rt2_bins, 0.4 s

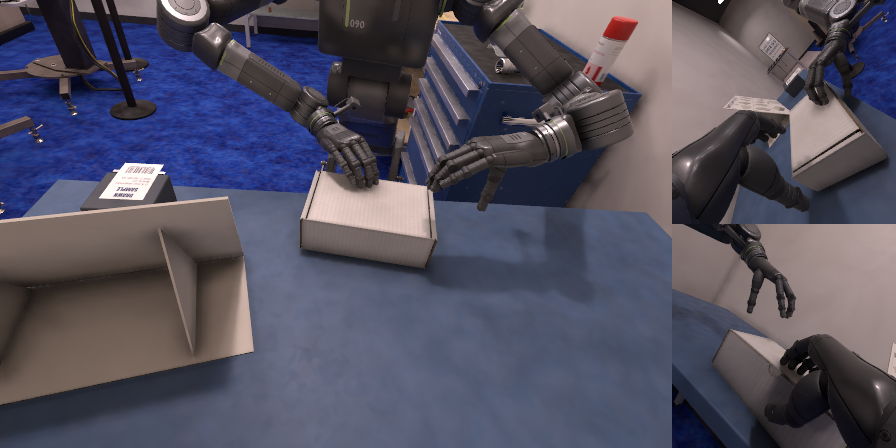R 421 63 70, 41 52 -75, 60 47 65, 58, tips 15 11 124, 21 83 125, 4 85 125, -13 83 121, -27 86 109. L 502 235 146, 24 -33 -91, -13 92 -37, 92, tips 15 8 124, 22 -99 127, 4 -101 126, -13 -101 121, -28 -101 104. Base. Camera 1017 109 503, -72 -11 -69, -23 97 8

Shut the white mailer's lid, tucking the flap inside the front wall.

0 128 128 126 128 128 128 104 128 128 128 128 128 128 127 127 128 128 128 128 128 128 128 118 144 141 128 128 128 11 128 128 128 128 128 128 128 128 128 128 128 128 128 128 128 128 128 128
